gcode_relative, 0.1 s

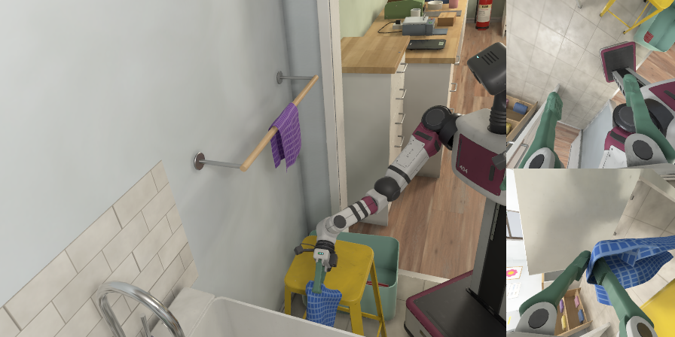R 680 -4 746, 58 69 -42, -28 -31 -91, 2. L 270 288 1138, 0 0 -100, 0 -100 0, 100. Camera 1024 827 1799, -21 -82 -54, -93 34 -15

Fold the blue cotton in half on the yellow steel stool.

T1 G91 G1 X-3.1 Y-2.1 Z-14.9 A-0.9 B0.9 C0.2 S0.0
